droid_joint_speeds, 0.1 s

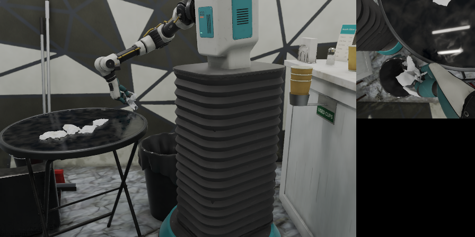R joints -16 69 94 75 -95 -14, 178 -539 746, -86 -11 -50, 45 31 -84, 0, tips 22 60 115, 23 73 125, 5 35 119, -10 43 56, -22 42 51. Torso joints 283. Base. Camera 807 979 1119, -50 -82 -29, -85 52 -1

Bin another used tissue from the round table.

[-0.46, -0.19, -0.01, -0.16, 0.36, -0.15, 1.00, 0.000, 0.000, 0.000, 0.000, 0.000, 0.000, 0.000, 0.000, 0.000, 0.000, 0.000, 0.000, 0.000, 0.000, 0.000, 0.000, 0.000, 0.000, 0.00]
